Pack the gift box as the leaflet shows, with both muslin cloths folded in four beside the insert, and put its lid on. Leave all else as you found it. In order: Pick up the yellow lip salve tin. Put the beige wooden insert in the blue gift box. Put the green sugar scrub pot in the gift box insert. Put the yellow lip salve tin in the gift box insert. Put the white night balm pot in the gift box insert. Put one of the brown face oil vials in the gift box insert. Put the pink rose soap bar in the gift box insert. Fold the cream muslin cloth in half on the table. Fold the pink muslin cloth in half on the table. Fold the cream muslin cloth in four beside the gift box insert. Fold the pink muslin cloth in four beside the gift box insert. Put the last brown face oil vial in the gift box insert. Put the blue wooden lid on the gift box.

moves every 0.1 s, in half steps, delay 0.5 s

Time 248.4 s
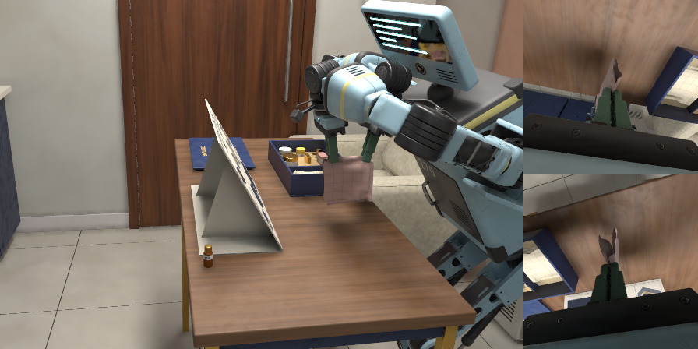C522 R571612565480598496518500402003e558570639 L551611561521598503483500598004e585573499

R500500500
hold
hold
hold
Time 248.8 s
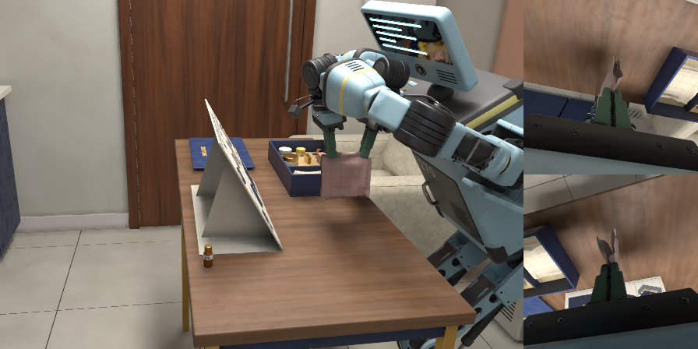C522 R570610565479598496518500402003e558569640 L550610562521598503483500598004e585572500

hold
hold
hold
hold
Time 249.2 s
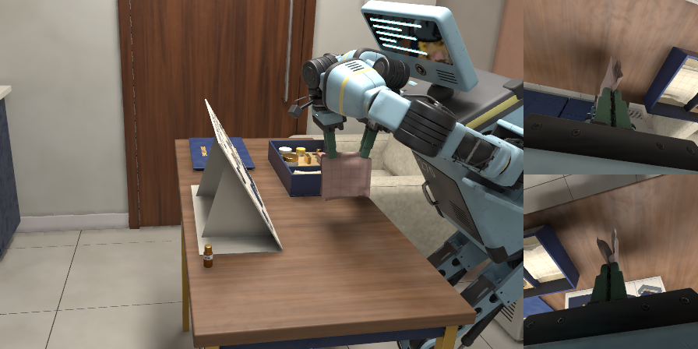C522 R570610565479598496518500402003e558569640 L550610562520598503483500598004e585572500

hold
hold
hold
B500497500
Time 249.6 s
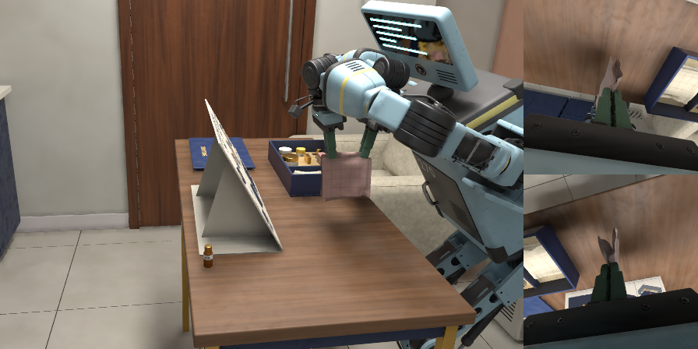C522 R570610565479598496518500402003e558569640 L550610562520598503483500598004e585572500

B500492500
B500484500
B501477500
B501471500
B501469500
